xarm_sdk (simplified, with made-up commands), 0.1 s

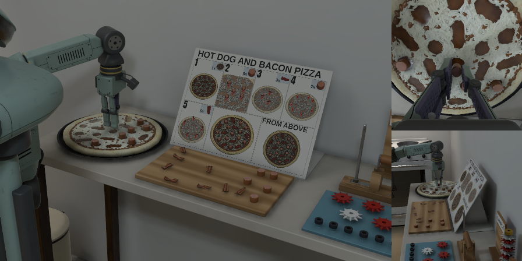R 762 104 59, 0 0 -100, 100 8 0, 16. Camera -501 -775 711, 82 39 -41, 44 -90 3
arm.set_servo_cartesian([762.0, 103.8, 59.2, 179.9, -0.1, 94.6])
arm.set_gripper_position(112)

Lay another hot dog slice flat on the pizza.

arm.set_servo_cartesian([763.1, 104.8, 44.2, 180.0, -0.1, 94.7])
arm.set_gripper_position(99)
